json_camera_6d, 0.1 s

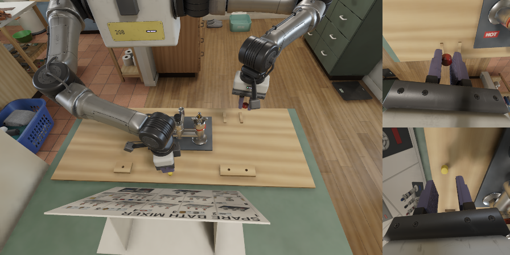R -77 116 615, 5 62 79, -12 -78 62, 34. L 178 -79 619, 5 62 78, -95 -20 22, 18. Base. Camera 1485, -5 -62 -78
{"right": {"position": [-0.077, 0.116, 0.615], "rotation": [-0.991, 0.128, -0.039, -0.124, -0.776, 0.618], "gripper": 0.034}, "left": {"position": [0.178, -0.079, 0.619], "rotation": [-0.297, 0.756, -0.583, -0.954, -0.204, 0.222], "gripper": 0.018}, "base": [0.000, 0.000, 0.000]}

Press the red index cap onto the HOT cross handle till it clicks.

{"right": {"position": [-0.076, 0.132, 0.629], "rotation": [-0.991, 0.129, -0.039, -0.125, -0.773, 0.622], "gripper": 0.034}, "left": {"position": [0.147, -0.078, 0.614], "rotation": [-0.297, 0.757, -0.582, -0.954, -0.205, 0.220], "gripper": 0.010}, "base": [0.000, 0.000, 0.000]}
